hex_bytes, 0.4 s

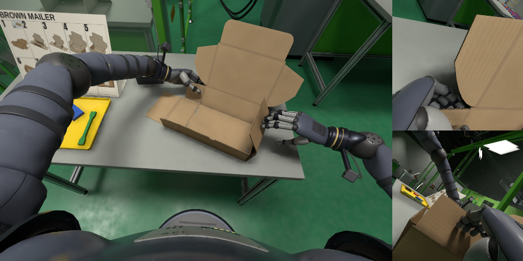R 241 473 279, -64 71 29, -65 -70 30, 82, tips 15 -2 125, 21 95 125, 3 96 126, -13 95 121, -27 96 107. L 17 516 519, 75 40 -53, -43 -33 -84, 22, tips 15 -28 124, 21 -66 125, 4 -64 125, -12 -65 122, -27 -67 110. Camera 1375, 0 85 53, 100 0 0

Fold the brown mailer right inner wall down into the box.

8008008008008008002558008008008008008008017F17FF8008008008008008007FE820803800800800E0C8027C880180084280080084A804800865801800869800
